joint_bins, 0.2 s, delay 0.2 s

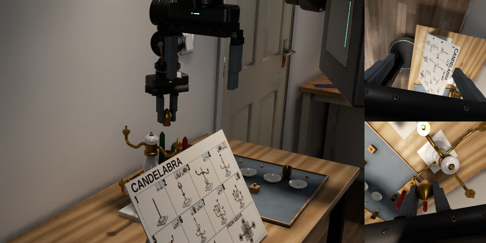R joints 96 28 -112 99 -70 2 -144, 522 -216 1070, -1 0 -100, 82 58 0, 27. L joints 138 42 -121 126 -73 30 -130, 420 295 1307, 0 0 -100, 87 -50 -1, 110. Torso joints 929. Camera 399 1167 1507, 5 -95 -31, -100 -7 3

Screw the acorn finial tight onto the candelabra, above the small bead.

127 123 128 121 128 130 126 39 128 128 128 128 128 128 128 255 128
